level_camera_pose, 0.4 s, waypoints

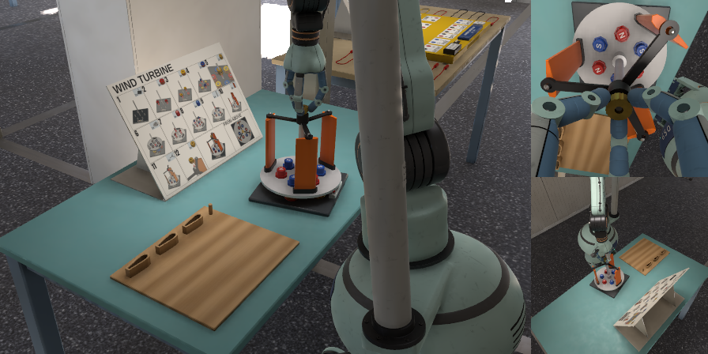R 85 488 1162, 0 100 0, 67 0 -74, 21, tips 0 -19 146, 15 9 147, -16 9 147. Base. Camera 713, 0 50 86, 100 0 0
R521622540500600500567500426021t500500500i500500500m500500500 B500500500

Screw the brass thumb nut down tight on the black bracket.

R521622541500600500550500413006t500508496i487493493m510494495
